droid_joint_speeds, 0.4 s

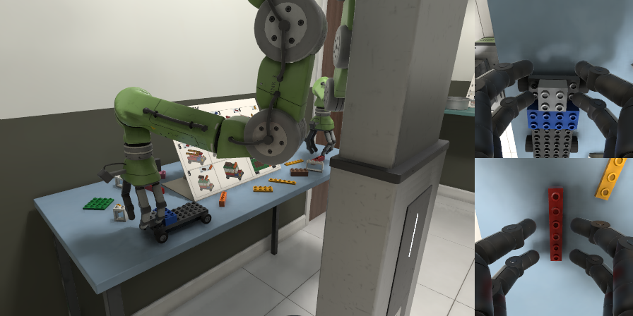R joints 50 -12 42 64 38 -116 -17, 329 -498 51, 0 0 -100, 100 10 0, 32, tips 18 -24 147, 18 24 147, -18 24 146, -18 -24 147. L joints 25 -28 23 107 135 126 -70, 304 304 60, 0 2 -100, 100 -1 0, 39, tips 18 28 147, 18 -28 146, -18 -28 147, -18 28 146. Torso joints 771. Base. Camera -306 587 413, 69 -66 -31, -69 -72 0

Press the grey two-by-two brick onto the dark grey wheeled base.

[0.00, 0.00, 0.00, 0.00, 0.00, 0.00, 0.00, 0.75, 0.000, 0.000, 0.000, 0.000, 0.000, 0.000, 0.000, 0.000, 0.000, 0.000, 0.000, 0.000, 0.00, -0.01, 0.03, 0.01, -0.03, 0.04, -0.03, 0.69, 0.000, 0.000, 0.000, 0.000, 0.000, 0.000, 0.000, 0.000, 0.000, 0.000, 0.000, 0.000, 0.000, 0.000, 0.000, 0.000]
